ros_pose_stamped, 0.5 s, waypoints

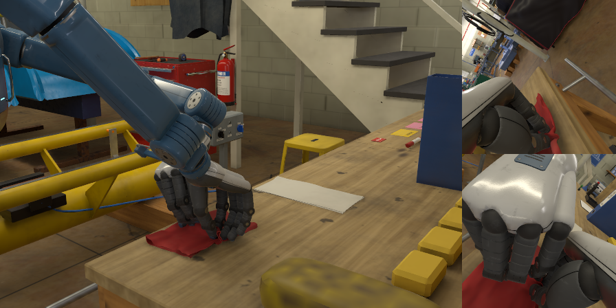R 751 -398 880, 1 2 -100, 70 71 3, 0, tips 24 63 172, 30 82 177, 6 77 176, -17 77 173, -39 79 155. L 688 -336 890, 19 -26 -95, 71 70 -6, 0, tips 21 -55 178, 30 -74 179, 5 -69 178, -17 -71 173, -39 -73 155. Camera 681 -1382 1345, 10 96 -28, 99 -11 -1
right_pose: {position: {x: 0.7509, y: -0.3977, z: 0.8803}, orientation: {x: 0.381, y: 0.924, z: 0.013, w: 0.001}}
right_gripper: {position: 0.0000}
right_thumb: {thumb_x: 0.0237, thumb_y: 0.0627, thumb_z: 0.1724}
right_index: {index_x: 0.0300, index_y: 0.0821, index_z: 0.1772}
right_middle: {middle_x: 0.0058, middle_y: 0.0768, middle_z: 0.1755}
right_ring: {ring_x: -0.0174, ring_y: 0.0766, ring_z: 0.1726}
right_little: {little_x: -0.0393, little_y: 0.0793, little_z: 0.1553}
left_pose: {position: {x: 0.6878, y: -0.3362, z: 0.8905}, orientation: {x: 0.377, y: 0.912, z: -0.087, w: 0.138}}
left_gripper: {position: 0.0000}
left_thumb: {thumb_x: 0.0214, thumb_y: -0.0552, thumb_z: 0.1775}
left_index: {index_x: 0.0305, index_y: -0.0738, index_z: 0.1789}
left_middle: {middle_x: 0.0053, middle_y: -0.0693, middle_z: 0.1782}
left_ring: {ring_x: -0.0174, ring_y: -0.0705, ring_z: 0.1725}
left_little: {little_x: -0.0387, little_y: -0.0731, little_z: 0.1550}

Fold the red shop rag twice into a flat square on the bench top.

right_pose: {position: {x: 0.7500, y: -0.3977, z: 0.8746}, orientation: {x: 0.381, y: 0.925, z: 0.010, w: 0.000}}
right_thumb: {thumb_x: 0.0249, thumb_y: 0.0816, thumb_z: 0.1643}
right_index: {index_x: 0.0283, index_y: 0.0670, index_z: 0.1718}
right_middle: {middle_x: 0.0060, middle_y: 0.0732, middle_z: 0.1738}
right_ring: {ring_x: -0.0174, ring_y: 0.0765, ring_z: 0.1726}
left_pose: {position: {x: 0.6909, y: -0.3340, z: 0.8902}, orientation: {x: 0.377, y: 0.911, z: -0.101, w: 0.132}}
left_gripper: {position: 0.0200}
left_thumb: {thumb_x: 0.0210, thumb_y: -0.0460, thumb_z: 0.1763}
left_index: {index_x: 0.0299, index_y: -0.0876, index_z: 0.1791}
left_middle: {middle_x: 0.0057, middle_y: -0.0863, middle_z: 0.1773}
left_ring: {ring_x: -0.0181, ring_y: -0.0869, ring_z: 0.1726}
left_little: {little_x: -0.0397, little_y: -0.0890, little_z: 0.1555}
